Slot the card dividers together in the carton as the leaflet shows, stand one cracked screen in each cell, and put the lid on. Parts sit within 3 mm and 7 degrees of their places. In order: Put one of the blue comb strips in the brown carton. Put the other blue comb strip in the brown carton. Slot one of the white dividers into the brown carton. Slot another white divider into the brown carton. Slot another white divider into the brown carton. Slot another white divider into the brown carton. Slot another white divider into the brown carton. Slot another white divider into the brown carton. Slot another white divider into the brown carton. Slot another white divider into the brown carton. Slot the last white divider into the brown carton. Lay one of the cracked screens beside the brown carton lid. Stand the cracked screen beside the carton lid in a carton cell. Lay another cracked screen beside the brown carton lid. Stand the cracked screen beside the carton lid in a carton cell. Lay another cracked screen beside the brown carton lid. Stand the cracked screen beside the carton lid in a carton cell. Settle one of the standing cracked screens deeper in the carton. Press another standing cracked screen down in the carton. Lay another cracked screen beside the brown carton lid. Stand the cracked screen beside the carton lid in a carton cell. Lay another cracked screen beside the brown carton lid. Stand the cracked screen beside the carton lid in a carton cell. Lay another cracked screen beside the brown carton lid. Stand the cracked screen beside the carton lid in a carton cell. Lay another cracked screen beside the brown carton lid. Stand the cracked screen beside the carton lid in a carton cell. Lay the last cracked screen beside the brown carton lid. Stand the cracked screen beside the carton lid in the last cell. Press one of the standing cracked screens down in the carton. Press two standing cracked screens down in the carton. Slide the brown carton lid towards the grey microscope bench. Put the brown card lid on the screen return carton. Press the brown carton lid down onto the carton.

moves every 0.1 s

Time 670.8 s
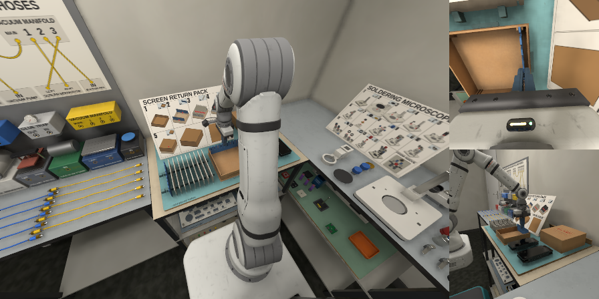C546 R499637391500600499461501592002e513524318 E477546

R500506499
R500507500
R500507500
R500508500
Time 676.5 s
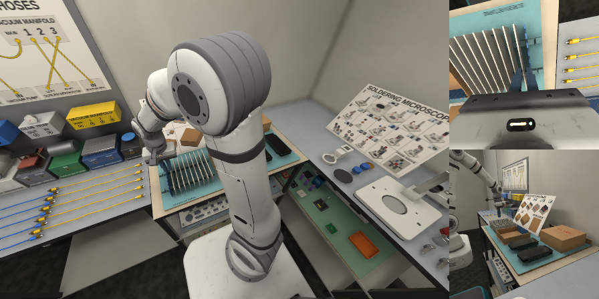C546 R439630345501600500406501467010e498519297 E477546

R491514493500494500500
R496517497500497500500
R499515499
R500513500
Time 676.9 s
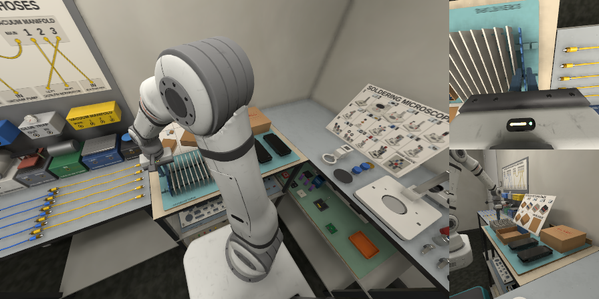C546 R436636343501600500408501461010e494521299 E477546

R500510500
R500506500
hold
hold
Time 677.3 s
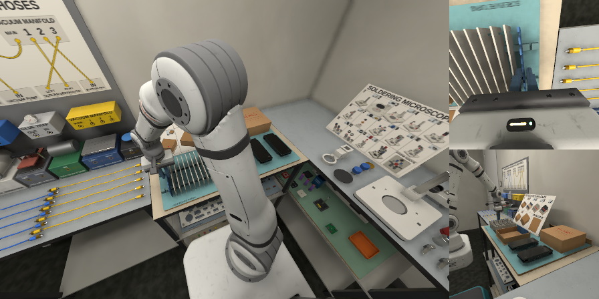C546 R436639343501600500408501461010e493522300 E477546

hold
hold
R500500500500500500490
hold
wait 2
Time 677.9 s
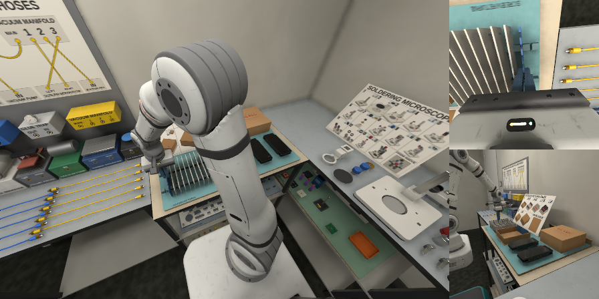C546 R436639343501600500408501461003e492522300 E477546

hold
hold
R500495500
R500489499
R500483499
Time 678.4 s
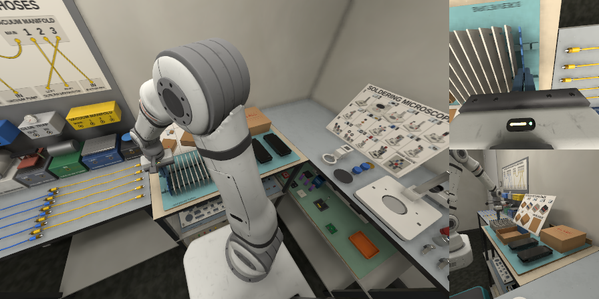C546 R436637343501600500408501461002e494521299 E477546

R500479500
R500470500
R502464501500501500500
R512470502500507500500
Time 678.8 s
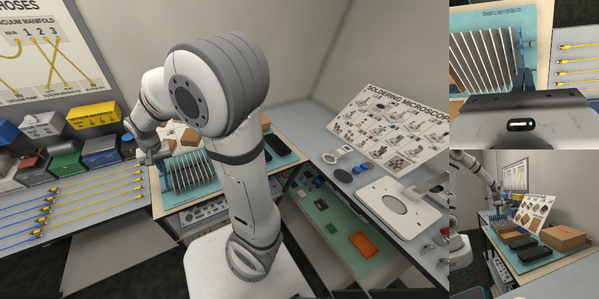C546 R436626343501600500408501461002e499519295 E477546

R523481504500514500500
R531492504500519500500
R533497505500520500500
R533500505500520500500
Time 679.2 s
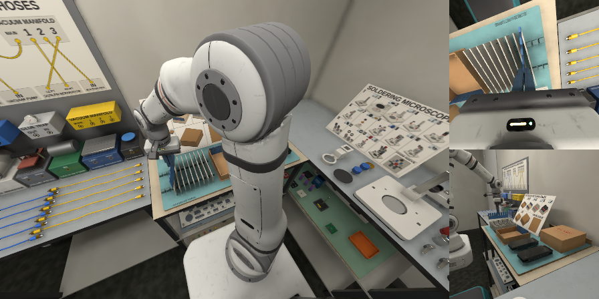C546 R447621345500600500401500484002e507517291 E477546

R533500505500520499500
R533500505500520499500
R533501505500520499500
R533501505500520500500
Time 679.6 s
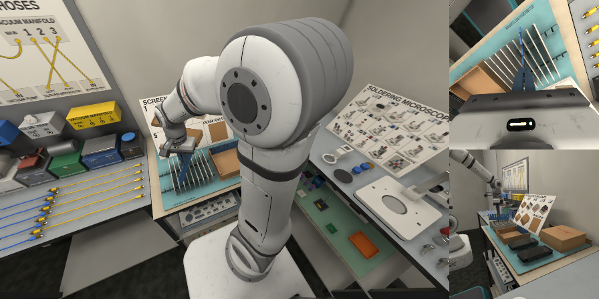C546 R459621347500600499400500509002e513516287 E477546

R533501505500520500500
R533500505500520500500
R533500505500519499500
R533500505500519499500
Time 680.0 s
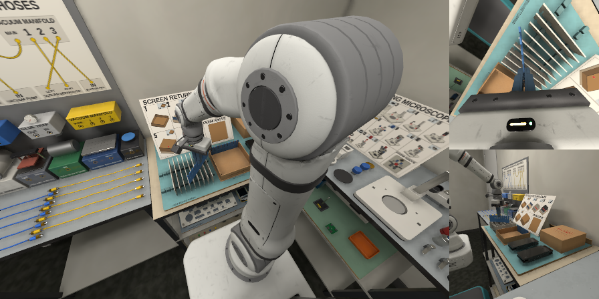C546 R472621349500600499407500537002e518515283 E477546

R533501505500520499500
R533500506500520499500
R533500505500520499500
R533500505501520500500
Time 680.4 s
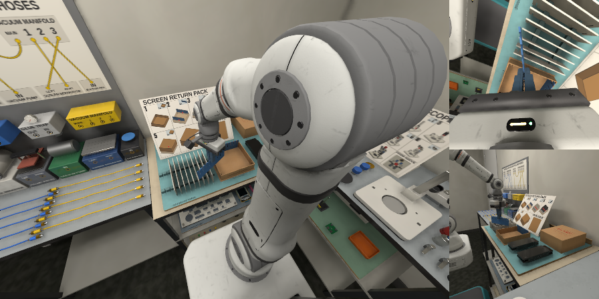C546 R486621351500600499421501562002e521515280 E477546

R533500505501520500500
R533501505500519499500
R532501506500519499500
R530501505500518499500
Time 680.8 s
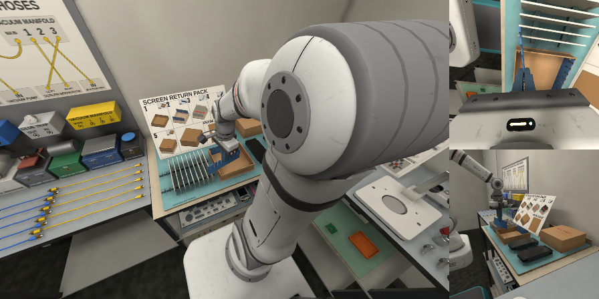C546 R501622354500600499444501583002e522515277 E477546

R528501504500516500500
R524506504500512500500
R520512504500507499500
R515514502500503499500
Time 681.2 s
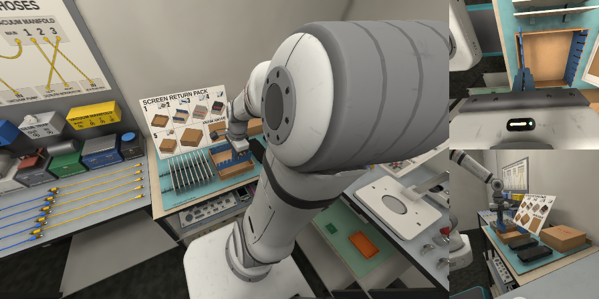C546 R511624356499600499460501592002e521515279 E477546

R510512501
R505507500
hold
hold
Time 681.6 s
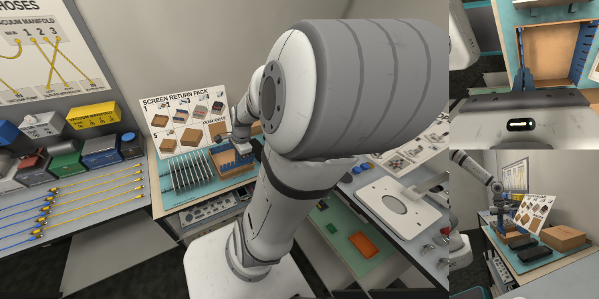C546 R514628356500600499461501592002e521515281 E477546

hold
hold
R500502500
R500505500
R500507500
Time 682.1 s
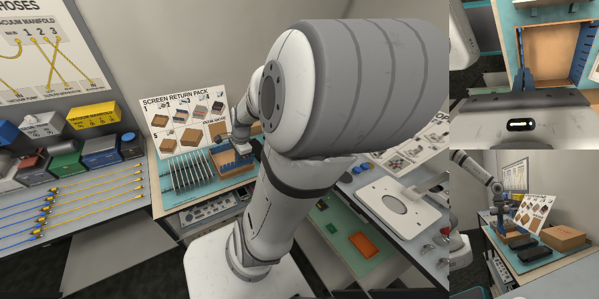C546 R514629356500600499461501592002e521515282 E477546

R500507500
R500508500
R500510500
R500511500
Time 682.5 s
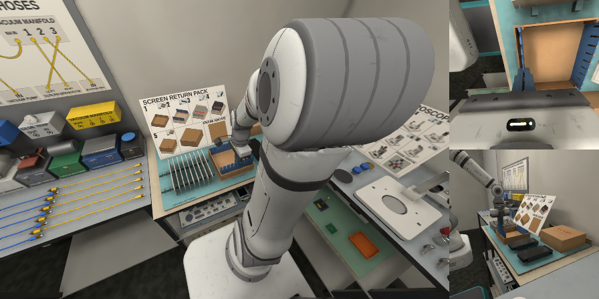C546 R514632356500600499461501592002e521515284 E477546

R500511500
R500511500
R500511500
R500510500
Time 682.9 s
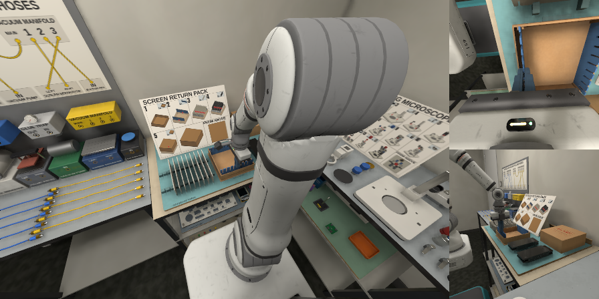C546 R514637356500600499461501592002e521515288 E477546

R500509500
R500506500
hold
hold
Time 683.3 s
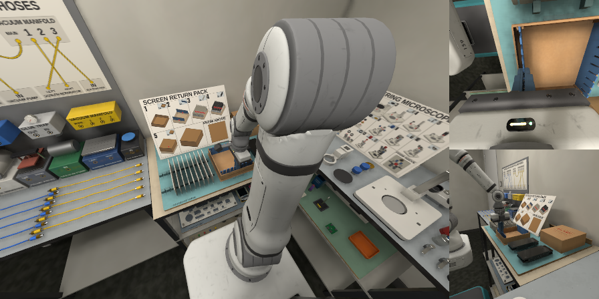C546 R514639356500600499461501592002e520516290 E477546

R500503500500500500514
R500503500500500500507
hold
hold
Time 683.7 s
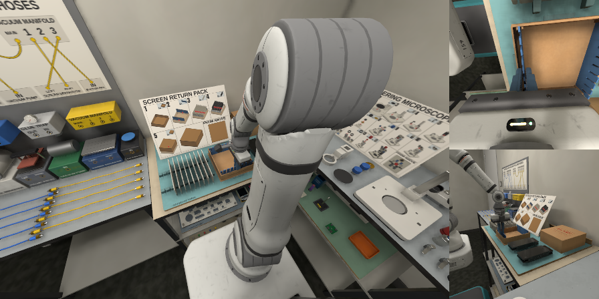C546 R514639356500600499461501592009e520516290 E477546

R500499500
hold
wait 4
R500494500
R500488500
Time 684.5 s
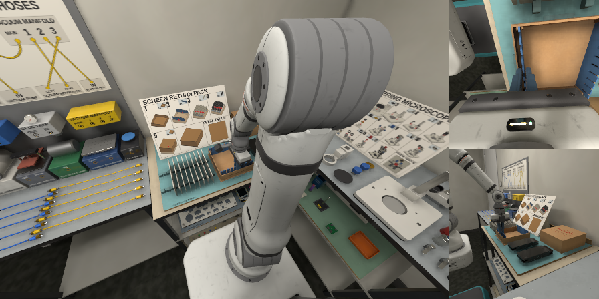C546 R514639356500600499461501592009e520516289 E477546

R499480500500499500500
R498478500500497500500
R494483501500492500500
R490493502500488500500
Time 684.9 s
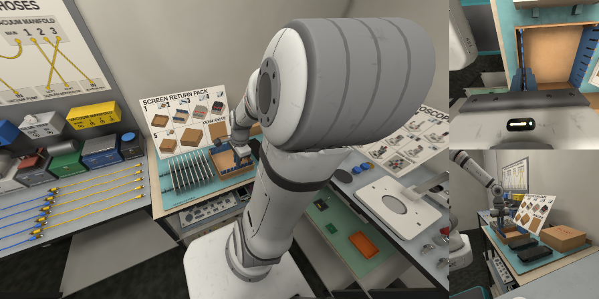C546 R513631356500600500456500590009e521515284 E477546

R486499503500484500500
R485500502500482500500
R485500502500481500500
R485500502500480500500
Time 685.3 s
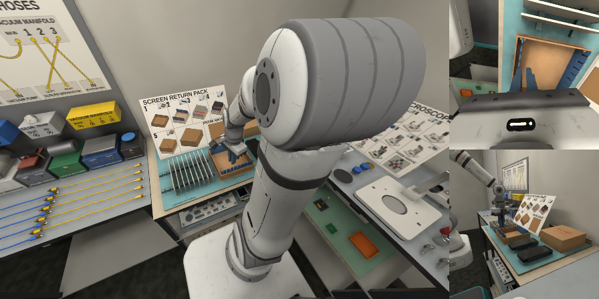C546 R507630357500600500436500576009e520515285 E477546

R485500502500480500500
R485500502500481500500
R485500503499481500500
R484500503499481500500
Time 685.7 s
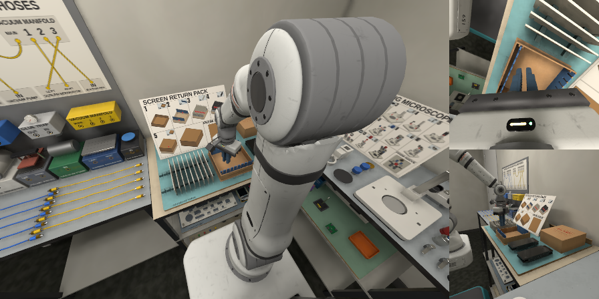C546 R501630358501600499417501556009e519515287 E477546

R484500503500481501500
R485500502500481501500
R485500502500481500500
R485500502500480500500
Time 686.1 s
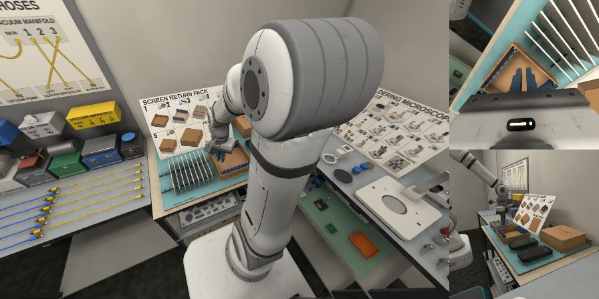C546 R495631359501600499405501531009e518516289 E477546

R484499502500480500500
R485499503500481501500
R484500503500481501500
R485500503500481500500
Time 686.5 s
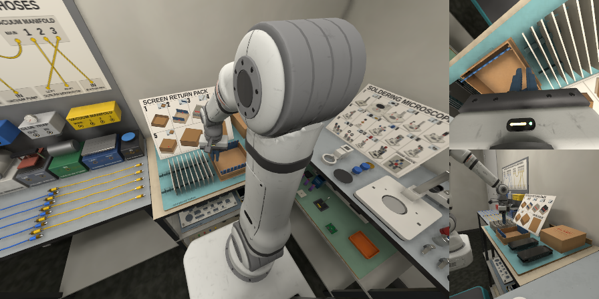C546 R489630359501600499400501507009e516516291 E477546

R485500503500481500500
R485500503500481500500
R486500502500482500500
R487500502500483500500
